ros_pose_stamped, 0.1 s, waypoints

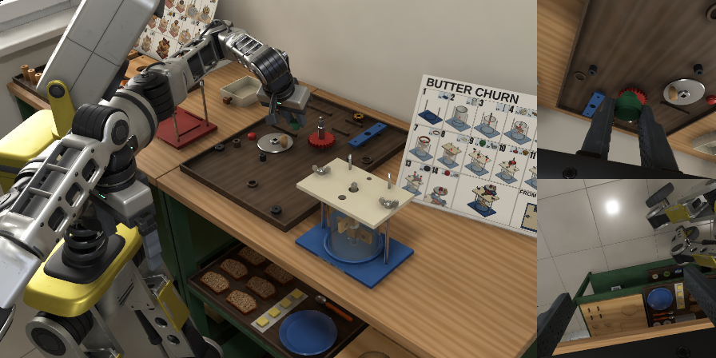R 250 -198 332, 0 0 -100, -91 41 0, 110. L 303 420 207, 8 47 -88, -99 16 0, 24. Base. Camera 756 -806 970, -33 75 -58, 93 35 -7
right_pose: {position: {x: 0.2497, y: -0.1984, z: 0.3318}, orientation: {x: 0.544, y: -0.839, z: 0.001, w: 0.001}}
right_gripper: {position: 0.1100}
left_pose: {position: {x: 0.3034, y: 0.4196, z: 0.2068}, orientation: {x: -0.627, y: 0.740, z: 0.157, w: 0.186}}
left_gripper: {position: 0.0238}
base: {forward: 0.0000, left: 0.0000, turn_left: 0.000}

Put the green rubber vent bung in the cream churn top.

right_pose: {position: {x: 0.2493, y: -0.1983, z: 0.3312}, orientation: {x: 0.544, y: -0.839, z: 0.001, w: 0.001}}
left_pose: {position: {x: 0.3153, y: 0.3871, z: 0.2120}, orientation: {x: -0.621, y: 0.746, z: 0.156, w: 0.184}}
left_gripper: {position: 0.0000}
